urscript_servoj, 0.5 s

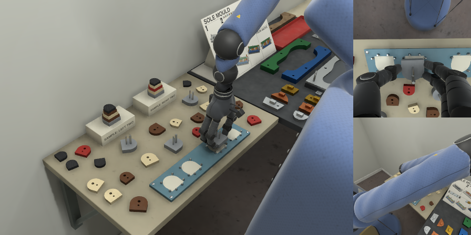R joints -58 147 49 140 -56 1 99, 503 -160 53, 1 0 -100, 2 100 0, 51, tips 0 -36 177, 15 37 178, -15 36 178. Torso joints 630. Base. Camera -120 675 967, 55 -55 -63, -71 -71 1
servoj([-1.0198, 2.5737, 0.8567, 2.4355, -0.9800, 0.0138, 1.7255])
rq_move(170)
set_thumb([0.000, -0.036, 0.177])
set_index([0.015, 0.037, 0.178])
set_middle([-0.015, 0.036, 0.178])
set_torso([0.630])
set_base([0.000, 0.000, 0.0000])

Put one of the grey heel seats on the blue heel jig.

servoj([-1.0599, 2.5682, 0.8975, 2.4328, -1.0055, 0.0093, 1.7504])
rq_move(195)
set_thumb([0.000, -0.025, 0.174])
set_index([0.015, 0.027, 0.176])
set_middle([-0.015, 0.027, 0.176])
set_base([0.000, 0.000, 0.0006])
